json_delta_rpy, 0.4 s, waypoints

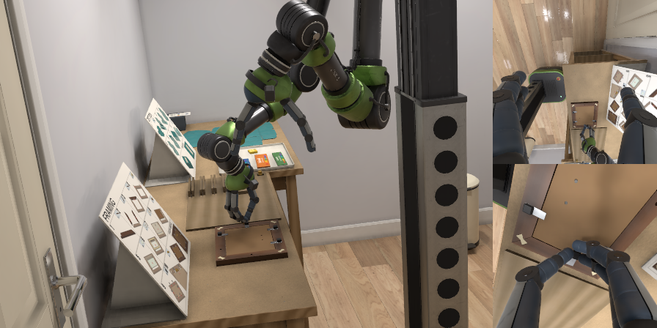R 421 -7 859, 0 -1 -100, 83 56 -1, 2, tips 0 -10 145, 12 5 145, -12 12 146. L 358 497 1192, 2 2 -100, 99 -14 2, 126, tips 0 75 145, 12 -74 147, -12 -74 147. Base. Camera 447 1669 1502, -3 -96 -28, -99 6 -11

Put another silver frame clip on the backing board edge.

{"right": {"position": {"x": -3.7, "y": 68.0, "z": -2.9}, "rotation": {"roll": 2.7, "pitch": 0.8, "yaw": -10.0}, "grip": 0.00, "thumb": {"thumb_x": 0.0, "thumb_y": 3.3, "thumb_z": -1.4}, "index": {"index_x": 0.0, "index_y": -0.1, "index_z": 0.0}, "middle": {"middle_x": 0.0, "middle_y": -5.5, "middle_z": -2.0}}, "left": {"position": {"x": 0.0, "y": 0.1, "z": -0.1}}, "base": {"forward": 0.0, "left": 0.1, "turn_left": 0.0}}
